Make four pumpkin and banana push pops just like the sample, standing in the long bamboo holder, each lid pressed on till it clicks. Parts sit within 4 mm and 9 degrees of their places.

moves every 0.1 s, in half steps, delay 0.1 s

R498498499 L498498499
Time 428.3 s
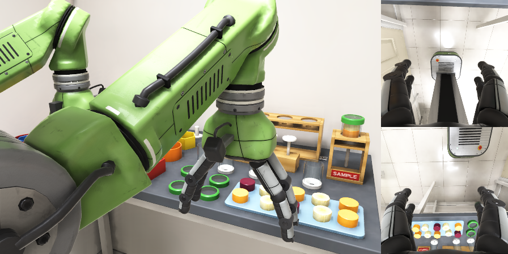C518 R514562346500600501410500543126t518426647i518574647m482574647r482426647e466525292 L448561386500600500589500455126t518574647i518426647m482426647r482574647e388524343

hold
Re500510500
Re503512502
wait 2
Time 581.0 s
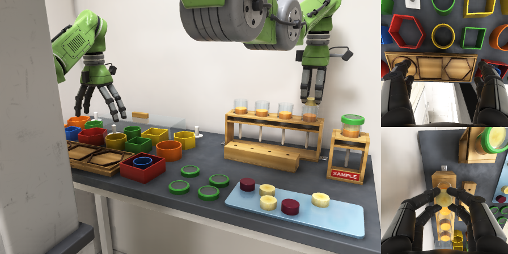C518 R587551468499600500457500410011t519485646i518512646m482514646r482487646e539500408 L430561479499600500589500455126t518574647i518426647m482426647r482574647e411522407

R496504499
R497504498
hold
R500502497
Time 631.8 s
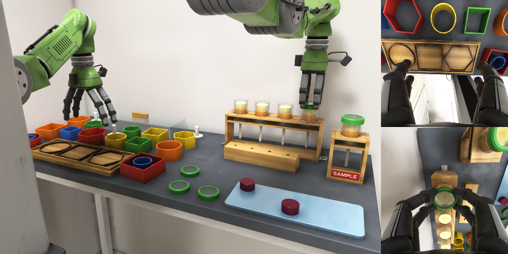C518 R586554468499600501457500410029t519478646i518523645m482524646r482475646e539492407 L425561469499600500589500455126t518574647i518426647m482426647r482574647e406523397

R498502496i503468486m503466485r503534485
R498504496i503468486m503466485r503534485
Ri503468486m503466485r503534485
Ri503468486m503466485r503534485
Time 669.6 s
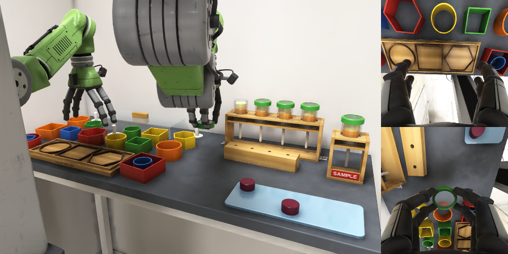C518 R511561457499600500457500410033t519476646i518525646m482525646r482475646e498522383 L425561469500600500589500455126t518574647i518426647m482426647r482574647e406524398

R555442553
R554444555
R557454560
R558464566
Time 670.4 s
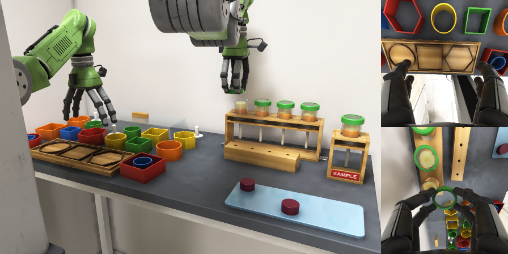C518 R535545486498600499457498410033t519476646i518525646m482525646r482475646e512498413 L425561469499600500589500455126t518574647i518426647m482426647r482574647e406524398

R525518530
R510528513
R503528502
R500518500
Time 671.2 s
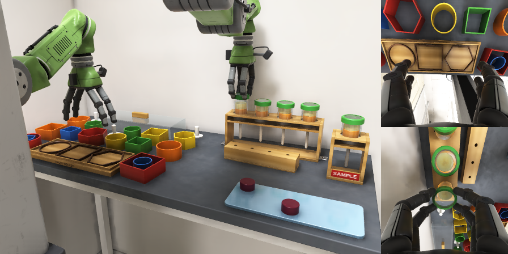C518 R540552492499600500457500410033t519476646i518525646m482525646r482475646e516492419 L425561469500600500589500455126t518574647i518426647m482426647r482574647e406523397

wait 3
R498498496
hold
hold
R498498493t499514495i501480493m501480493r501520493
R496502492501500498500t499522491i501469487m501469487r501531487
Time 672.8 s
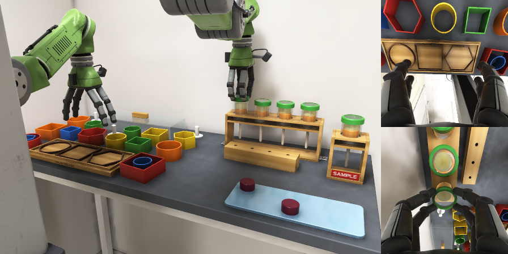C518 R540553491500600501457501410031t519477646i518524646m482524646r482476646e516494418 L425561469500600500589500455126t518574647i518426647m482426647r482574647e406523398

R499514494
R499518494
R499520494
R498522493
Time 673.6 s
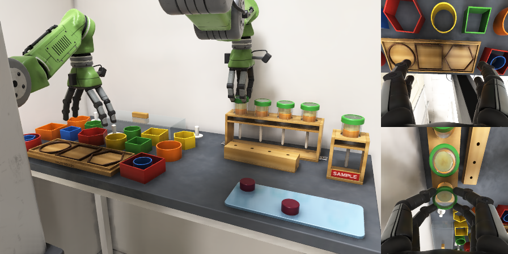C518 R540555491501600502457502410031t519478645i518524646m482524646r482477645e515495418 L425561469500600500589500455126t518574647i518426647m482426647r482574647e406524398

hold
R498514493
hold
R498508493
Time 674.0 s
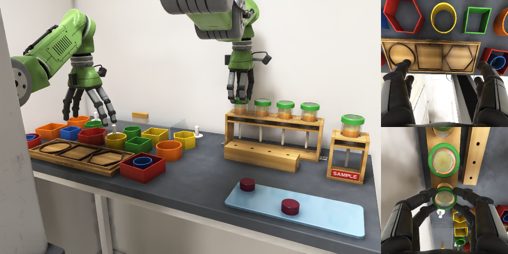C518 R540555492500600501457501410030t519478645i518524646m482524646r482477645e516495418 L425561469500600500589500455126t518574647i518426647m482426647r482574647e406524398

R499504494
R499502494
R499498494
R499496494
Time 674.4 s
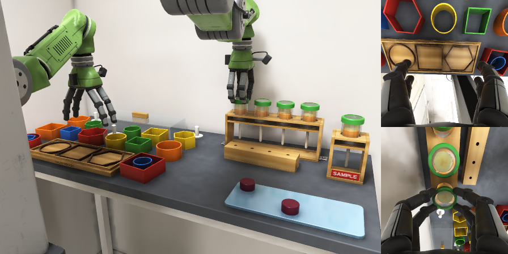C518 R540555491500600501457501410030t519478645i518524646m482524646r482477646e516495418 L425561469499600500589500455126t518574647i518426647m482426647r482574647e406524398

R499494494
hold
hold
hold
R498494496
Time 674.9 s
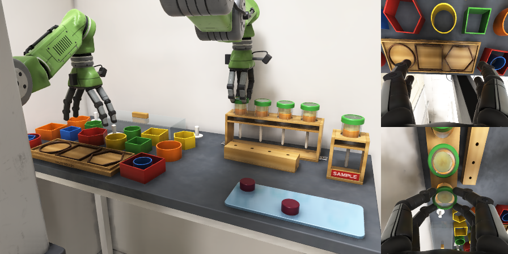C518 R540555491500600501457501410030t519478645i518524646m482524646r482477646e515495418 L425561469500600500589500455126t518574647i518426647m482426647r482574647e406523397

R498492496
hold
R501494496
hold
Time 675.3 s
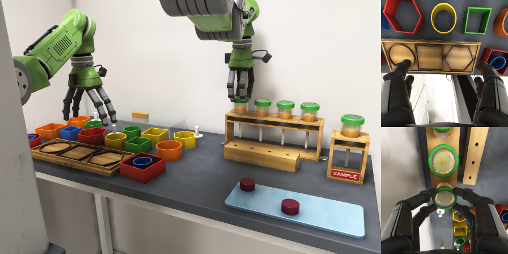C518 R540554491500600501457501410030t519478645i518524646m482524646r482477646e515495418 L425561469500600500589500455126t518574647i518426647m482426647r482574647e406523397

hold
hold
R498502496
R498504496
R499504494
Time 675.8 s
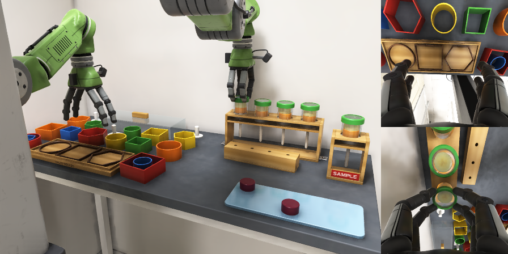C518 R540554491500600501457501410030t519478645i518524646m482524646r482477646e516495418 L425561469500600500589500455126t518574647i518426647m482426647r482574647e406523397

R499502494
hold
R498500496
hold
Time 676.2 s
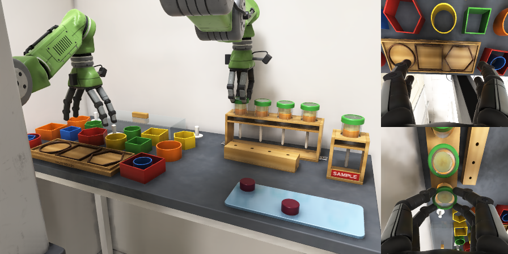C518 R540555491500600501457501410030t519478645i518524646m482524646r482477646e515495418 L425561469500600500589500455126t518574647i518426647m482426647r482574647e406523397

hold
Rt499517494i500474490m500474490r500526490
Rt500506499i500491498m500491498r500509498
Rt500499500i500501500m500501500r500499500
Ri500501500m500501500
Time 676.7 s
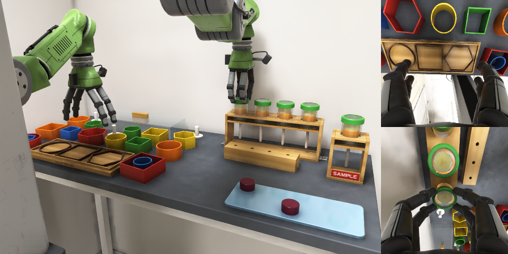C518 R540555491500600501457501410032t519476646i518524646m482525646r482475646e515495418 L425561469500600500589500455126t518574647i518426647m482426647r482574647e406523397

Rt500499500i500502500m500502500r500499500
Rt500499500i500502500m500502500r500499500
Rt500495500i500505500m500505500r500495500
Rt499491500i500508500m500507500r500492500
Rt499491500i500506500r500492500
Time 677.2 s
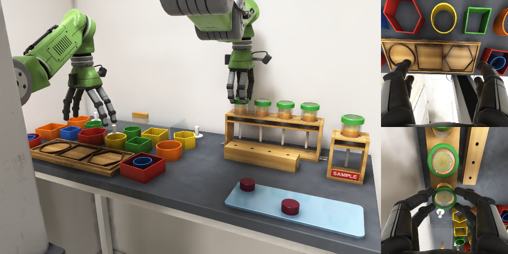C518 R540555491500600501457501410039t519473646i518528646m482528646r482472646e515495418 L425561469500600500589500455126t518574647i518426647m482426647r482574647e406523397

Rt499495500r500496500
Rt500499500
hold
hold
R500490497
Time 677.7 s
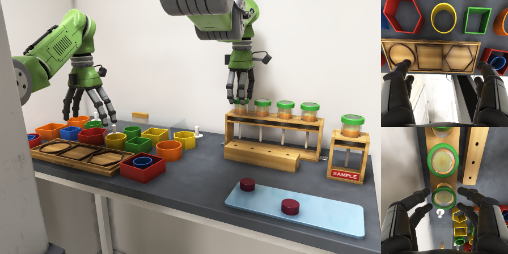C518 R540555491500600501457501410052t519466646i518533646m482534646r482466646e515495418 L425561469500600500589500455126t518574647i518426647m482426647r482574647e406523397

R500482497
R499468494
R500460487
R496466466
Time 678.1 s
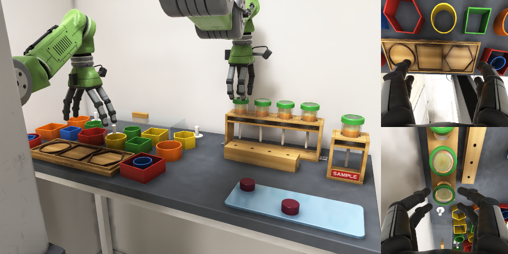C518 R540550491500600501457501410052t519466646i518534646m482534646r482466646e515494418 L425561469500600500589500455126t518574647i518426647m482426647r482574647e406523397

R489476440
R483488418
R480496408
R479506407
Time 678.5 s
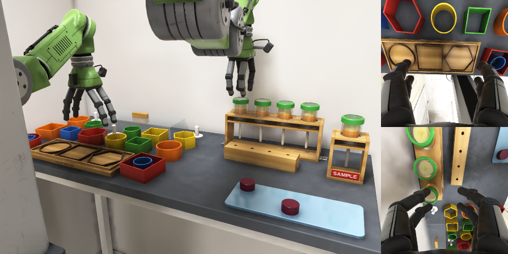C518 R537546478500600502457502410052t519466646i518534646m482534646r482466646e513502408 L425561469500600500589500455126t518574647i518426647m482426647r482574647e406523398

R480510408t500497500i500504500m500503500r500497500
R482514410t500492500i500508500m500508500r500492500
R484520411t500497500i500503500m500503500r500497500
R484524411t500494500i500506500m500507500r500494500
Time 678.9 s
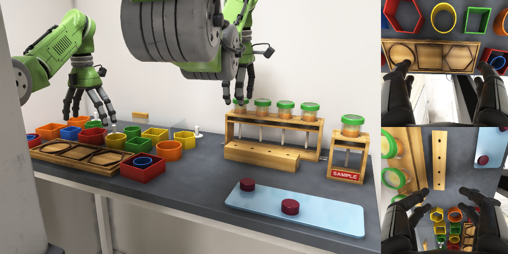C518 R533548458500600502457502410061t519461646i518538646m482538646r482462646e508511391 L425561469500600500589500455126t518574647i518426647m482426647r482574647e406523398

R484526411496500502500t500498500i500503500m500503500r500497500
R484524416t500492500i500508500m500508500r500492500
R486522423t500498500i500503500m500502500r500498500
R487518436t500494500i500507500m500507500r500493500
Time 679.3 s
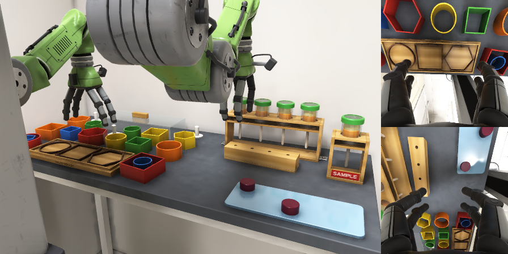C518 R529553439500600502457501410072t519456646i518543646m482543647r482456646e503517374 L425561469500600500589500455126t518574647i518426647m482426647r482574647e406523398

R488516450t500498500i500502500m500502500r500498500
R493512467t500493500i500508500m500508500r500492500
R496508479t500489500i500511500m500511500r500489500
R499504489t500485500i500516500m500516500r500484500
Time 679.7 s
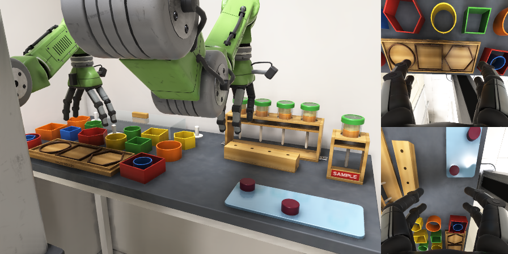C518 R527556430499600501457501410082t519451646i518549646m482549647r482451646e500520364 L425561469500600500589500455126t518574647i518426647m482426647r482574647e406523398

R499502494t500483500i500518500m500518500r500482500
Rt500484501i500518500m500518500r500482500
Rt500491501
Rt500494500
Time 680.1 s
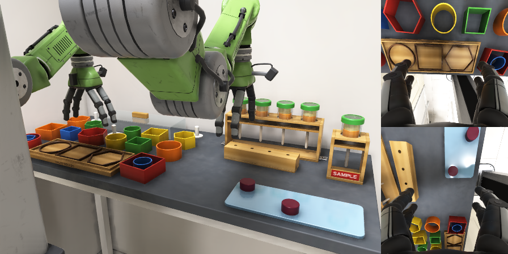C518 R527556429499600501457500410126t519430647i518571647m482571647r482429647e500520363 L425561469499600500589500455126t518574647i518426647m482426647r482574647e406524398

Rt500497499
hold
R500500500
hold
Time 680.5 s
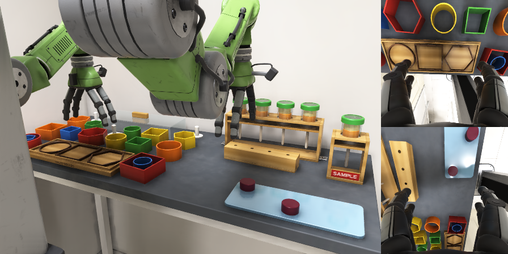C518 R527556429499600500457500410126t519426646i518574647m482574647r482426647e500520363 L425561469499600500589500455126t518574647i518426647m482426647r482574647e406524398

hold
hold
hold
hold
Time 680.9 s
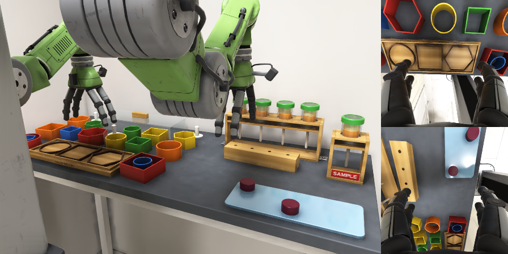C518 R527556430499600500457500410126t519426646i518574647m482574647r482426647e500520363 L425561469499600500589500455126t518574647i518426647m482426647r482574647e406524398

hold
hold
hold
hold
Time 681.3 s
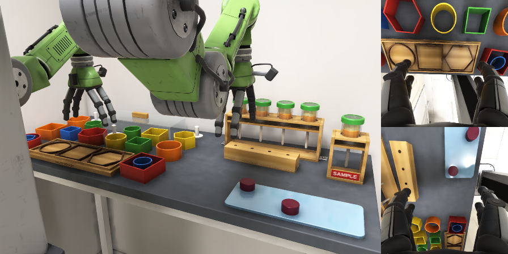C518 R527556429499600500457500410126t519426646i518574647m482574647r482426647e500520363 L425561469499600500589500455126t518574647i518426647m482426647r482574647e406524398

done
